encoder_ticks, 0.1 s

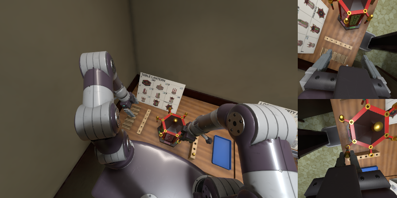R joints -19 -6 68 101 35 17 -105, 300 -68 1107, 0 17 -98, 100 0 0, 20. L joints 32 9 52 96 36 35 -141, 347 280 1131, 8 -35 -93, -98 -21 0, 94. Torso joints 952. Base. Camera 9 30 1817, 53 23 -81, 39 -92 0
1835,1983,2819,3198,2450,2236,849,20,2412,2152,2643,3140,2453,2450,438,94,952,0,0,2048

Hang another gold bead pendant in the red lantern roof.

1834,2009,2814,3197,2489,2222,809,0,2412,2149,2655,3130,2452,2451,439,94,953,0,0,2048
